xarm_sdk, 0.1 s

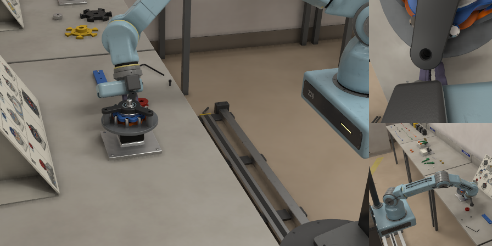R 651 -49 29, -3 50 -87, 100 7 0, 7. Base. Camera 921 1213 743, -26 -83 -49, -96 29 2
arm.set_servo_cartesian([651.1, -49.0, 29.3, 179.9, -29.9, 94.1])
arm.set_gripper_position(82)
base.move(0.0, 0.0, 0.0)

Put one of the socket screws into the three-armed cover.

arm.set_servo_cartesian([651.3, -53.3, 43.0, 179.9, -29.9, 94.2])
arm.set_gripper_position(56)
base.move(0.0, -0.1, 0.0)
